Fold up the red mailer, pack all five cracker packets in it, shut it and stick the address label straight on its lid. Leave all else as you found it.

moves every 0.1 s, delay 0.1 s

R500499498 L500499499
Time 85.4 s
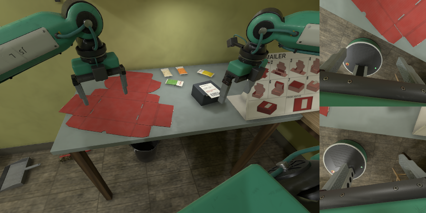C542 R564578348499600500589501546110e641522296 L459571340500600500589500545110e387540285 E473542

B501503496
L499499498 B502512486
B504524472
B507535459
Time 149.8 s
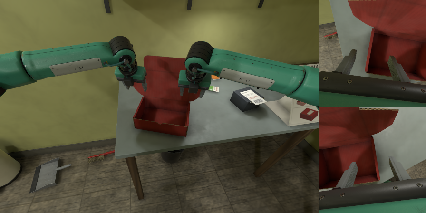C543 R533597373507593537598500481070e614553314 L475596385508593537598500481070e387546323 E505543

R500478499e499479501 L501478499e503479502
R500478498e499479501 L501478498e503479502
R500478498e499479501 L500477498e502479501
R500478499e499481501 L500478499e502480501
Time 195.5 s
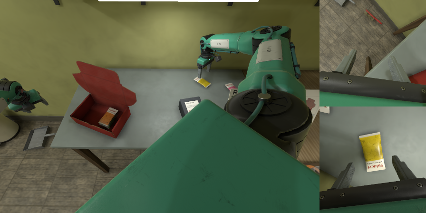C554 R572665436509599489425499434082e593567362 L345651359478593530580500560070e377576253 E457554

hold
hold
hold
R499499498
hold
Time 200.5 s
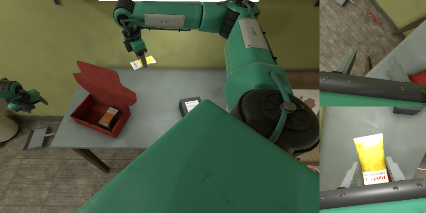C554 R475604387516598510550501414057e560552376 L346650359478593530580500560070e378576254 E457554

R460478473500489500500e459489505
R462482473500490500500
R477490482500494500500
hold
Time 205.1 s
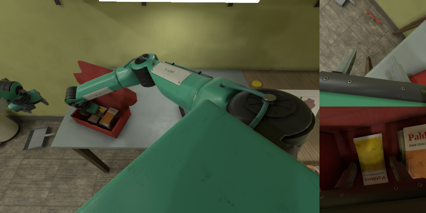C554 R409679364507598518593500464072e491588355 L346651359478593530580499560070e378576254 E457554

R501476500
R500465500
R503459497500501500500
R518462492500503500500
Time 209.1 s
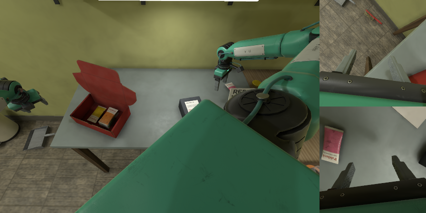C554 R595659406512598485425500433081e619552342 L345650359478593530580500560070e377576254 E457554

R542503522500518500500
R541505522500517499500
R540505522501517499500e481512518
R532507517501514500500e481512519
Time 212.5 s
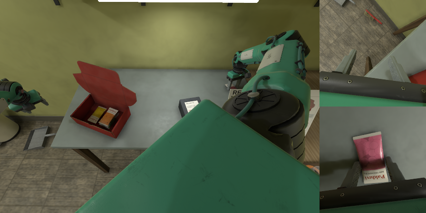C554 R621681418506598482405500468055e603568356 L345651359478593530580500560070e378577254 E457554

R500498498500500500519
hold
hold
hold
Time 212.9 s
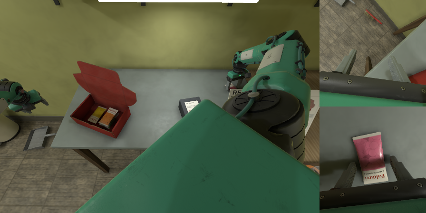C554 R621680418506598482405500468074e603568356 L345651359478593530580500560070e378576254 E457554

R500499499
R500501499
R499503499
hold
R499499498
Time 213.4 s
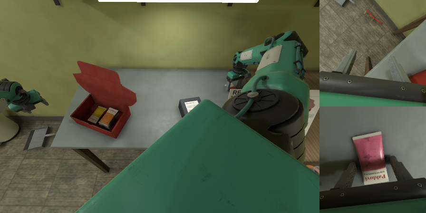C554 R621682419506598482405500468074e602569356 L345651359478593530580500560070e378576254 E457554

R500498498500500500481
hold
hold
hold
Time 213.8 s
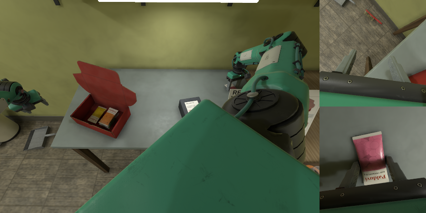C554 R621682418506598481405500468058e602570356 L345651359478593530580500560070e378577254 E457554

hold
R499499498501500500497
hold
hold
R500499499
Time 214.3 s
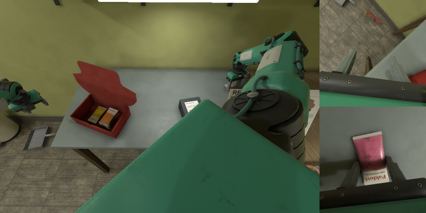C554 R621682418506598482405500468057e602569356 L345651359478593530580500560070e378577254 E457554

hold
R499497498500499500500
R493487496500497500500
R486477493500494500500
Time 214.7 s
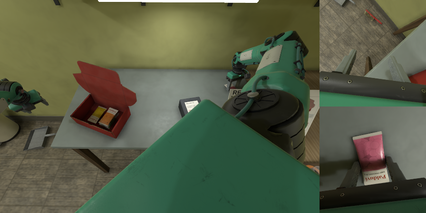C554 R620680418507598482406500466057e604567355 L345651359478593530580500560070e378576254 E457554

R473474487500489500500
R461476483500485500500
R455480483500482500500
R453484483499481500500
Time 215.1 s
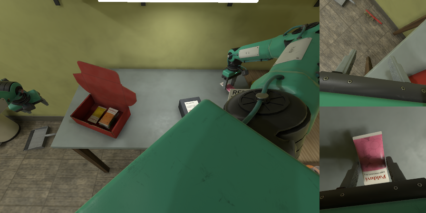C554 R604670412511598484416501446057e613557348 L345651359478593530580500560070e378577254 E457554

R454486482499482500500
R454487482500482500500
R453486481500481500500
R452485480499481500500
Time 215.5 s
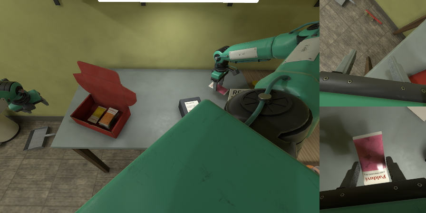C554 R583664404516598488435501424057e616555346 L345651359478593530580500560070e378577254 E457554

R453485480499482501500
R452485479499482501500
R452484478500483500500
R453484477500483500500
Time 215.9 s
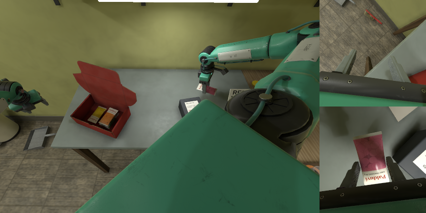C554 R562657395518598493459501409057e615555347 L345651359478593530580500560070e378577254 E457554

R454484476499483501500
R455484475499483501500
R454484474499484500500
R454483473499484500500e481505518
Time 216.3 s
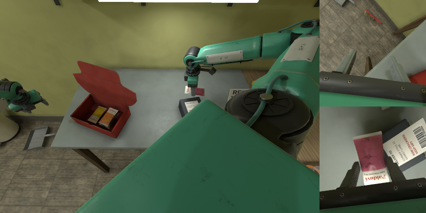C554 R542650385519598497484500401057e610558352 L345651359478593530580500560070e378577254 E457554

R455484473499484500500e477504520
R455485473500484500500e474505520
R455486471500484500500e469504522
R455488471499485500500e464504523
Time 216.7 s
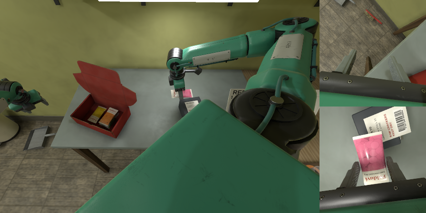C554 R522644372519598502509500400057e599559360 L345651359478593530580500560070e378576254 E457554

R454489472499485500500
R454491471500485500500
R453493472500486500500
R452495473500486500500
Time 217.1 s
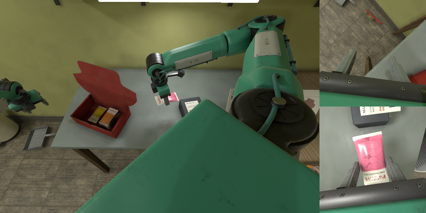C554 R502640360519598506531499405057e581562369 L345651359478593530580500560070e378576254 E457554

R451497475500485501500
R450499477500486501500e443506514
R449501480500486500500e440506511
R448503485501485500500e442506507
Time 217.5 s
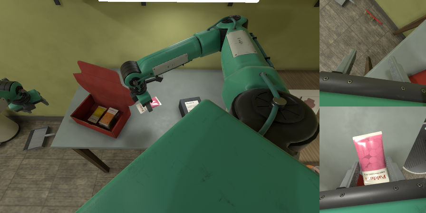C554 R480640350517598510552500414057e556565376 L346651359478593530580500560070e378576254 E457554

R447506490501485501500e443508502
R447508494501486501500e446507499
R447510499500486500500e448507496
R448512505500486500500e451507493
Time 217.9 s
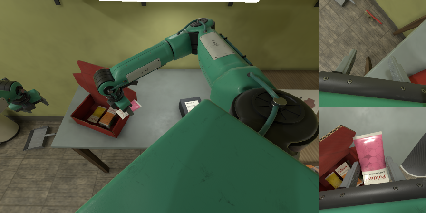C554 R456644348514598514570500428057e532568376 L346651359478593530580500560070e378576254 E457554

R449513509501487500500
R450514513501487500500
R451516516500487500500
R452517517500487501500
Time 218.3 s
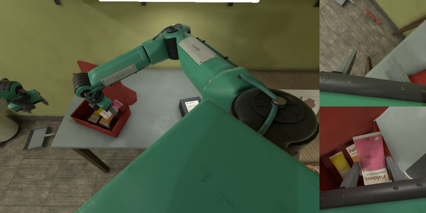C554 R434651353512598517583499444057e513571371 L346651359478593530580500560070e378576254 E457554

R453519519501488501500
R456521520501488500500
R460526519500489500500
R467531517500491501500
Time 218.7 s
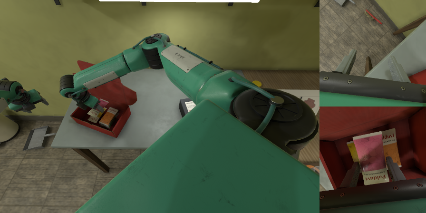C554 R414661361509598518591499459057e497577362 L346651359478593530580500560070e378576254 E457554

R482535511501495501500
R495534505
R502522501
R503509500500500501515
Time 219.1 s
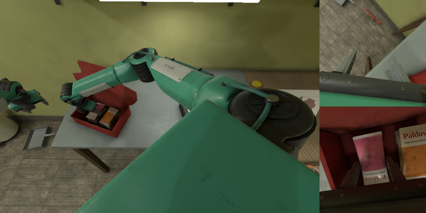C554 R408674364508598519593499463057e491584356 L346651359478593530580499560070e378576254 E457554

hold
hold
hold
hold
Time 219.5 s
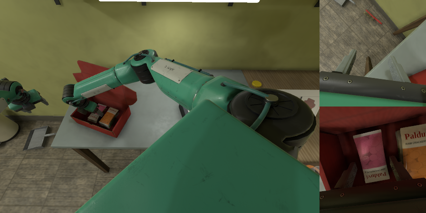C554 R409675364507598519593500463072e491585356 L346651359478593530580499560070e378576254 E457554

hold
hold
hold
R503499500
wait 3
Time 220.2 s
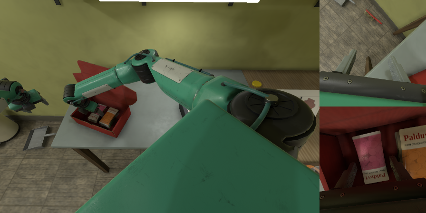C554 R409675364507598519593500463072e492584357 L346651359478593530580500560070e378576254 E457554

R501488499 L500495490499496497497
R501476499 L499492481498492494492
R500465498 L498489474498489492500
R501458497 L498487470498487490494
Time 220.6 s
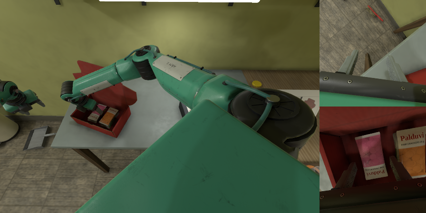C554 R409666364507598519593500464072e493580359 L345648352482595526573495568062e374574248 E457554

R504455492496504502500 L498486468497486489500
R508458484491507505500 L498486468497486489495
R512465479488509507500 L498486468497486489500
R513471476487510508489 L498486468497486488495
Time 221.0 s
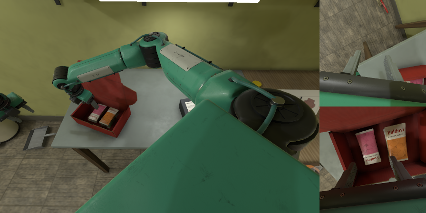C554 R412648359502600508589502455072e502572366 L344643339493598520555487582051e366571238 E457554

R513474475487511508500 L498486468497486488500
R512476475486511508480 L498487469496486489494
R512475475486510508500 L498486469496485489500
R513475475486510507492 L499486469497486489495
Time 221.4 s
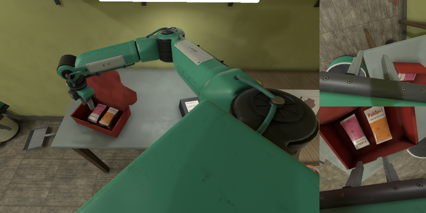C554 R417636348490599489581502441042e515572371 L343637325507599514533484593040e361569227 E457554

R513474475486511508500 L498486469497486489500
R512474476486511508500 L498486468497486489500
R512474476486510508500 L499485469497486489500
R512474476486510508500 L498485469497486489500
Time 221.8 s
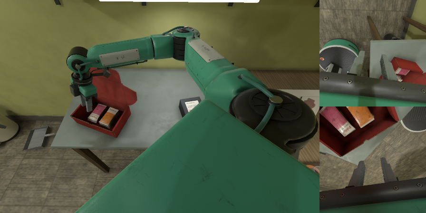C554 R423625337475592471570497429034e528573374 L341631311520597513509485598035e357568214 E457554

R511473477486510508500e526502503 L498486469497486489500
R511474477487510508500 L499486469497486489503
R510478481489508506500 L498485470497486489500
R508483486492506505500 L498485470496486489500
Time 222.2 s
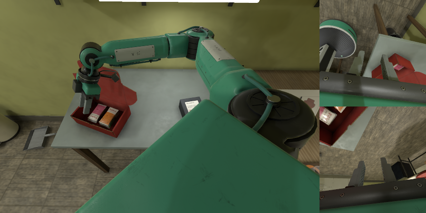C554 R427614328460582459560490421034e539574375 L340625298533593515485489598038e354567202 E457554

R504491493495503503500 L498485470496486489496
L498485470497485489500
L498485470497485489500
R500499499 L498485470497486489500
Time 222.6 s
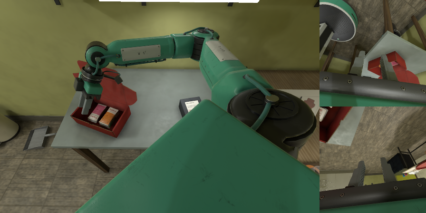C554 R428612327457579457558488420034e542575375 L339618285544587519462499592034e354566189 E457554

R501499499 L498484470497486489500
L498484471497486489500
L499487476498489491500
L500491483498492494500
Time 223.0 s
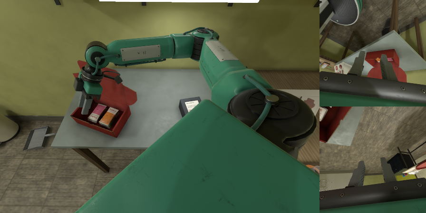C554 R428612327457579457558488420034e542575376 L338612273553581526445510583034e355566177 E457554

L501494491499496497500
L501497498500499499500
L501499500
hold
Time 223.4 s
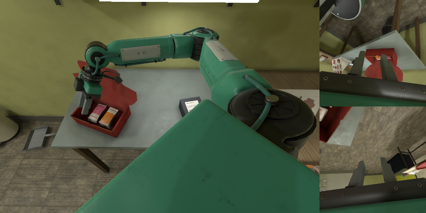C554 R428612327457579457558488420034e542575375 L337611271554579527442512581034e355565175 E457554

hold
hold
L502499500
L502499501
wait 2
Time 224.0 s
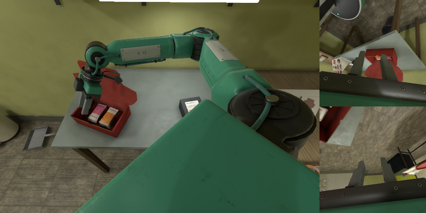C554 R428612327457579457558488420034e542575375 L338611271554579527442512581034e355565175 E457554

hold
B500501498
B500506491
B500512482
L501499499 B501518473
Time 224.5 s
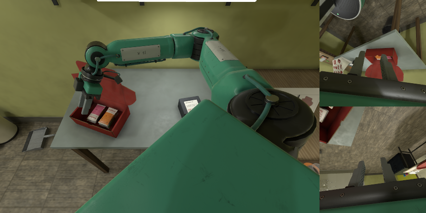C554 R428612327457579457558488420034e541575375 L337611271554579527442512581034e355565175 E457554

B501524464
B502530455
B502534448
B503538441
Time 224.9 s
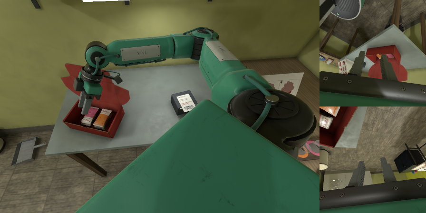C554 R428612327457579457558488420034e541575376 L338611271554579527442512581034e355565175 E457554

B503543434
B504546430
B504549426
B504550424
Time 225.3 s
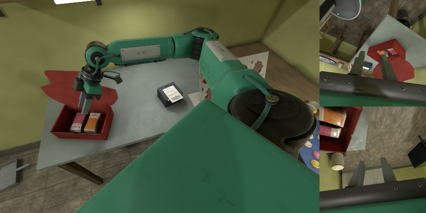C554 R428612327457579457558488420034e541575376 L337611271554579527442512581034e355565175 E457554

B504551422
B505552421
B505551422
B505550423
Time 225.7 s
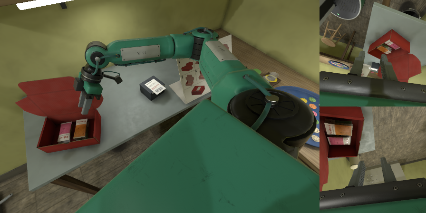C554 R428612327457579457558488420034e541575376 L338611271554579527442512581034e355565176 E457554

B504547427
B503545431
B503542435
B503538442
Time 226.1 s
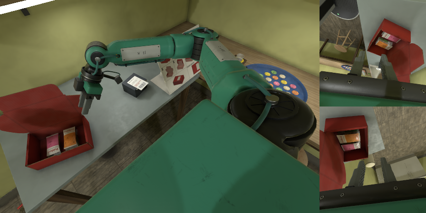C554 R428612327457579457558488420034e542575376 L338611271555579527442512581034e355565176 E457554

B502533450
B502528458
B501523465
B501517474
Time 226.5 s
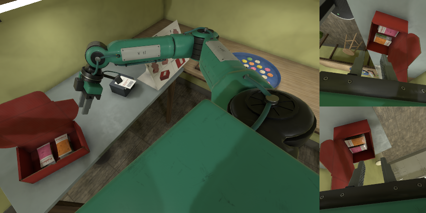C554 R428612327457579457558488420034e542575376 L338611271555579527442512581034e356565175 E457554

B500510484
B500504493
hold
hold
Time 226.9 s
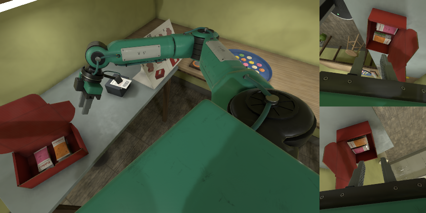C554 R428612327457579457558488420034e542575376 L338611271554579527442512581034e355565175 E457554

hold
hold
hold
R502503500e499505500 L502502500e499505504
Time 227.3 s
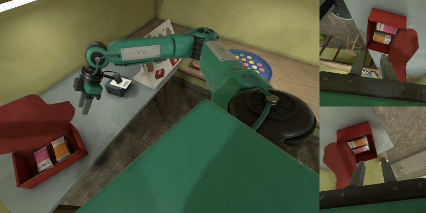C554 R428612327457579457558488420034e542575376 L338611271554579527442512581034e355565175 E457554

R502510500e499512500 L502509500e499512504
R501518500e498519500 L501517500e500519504
R501523500e498523499 L501523500e500523504
R501525499e499524499 L501526500e500523504
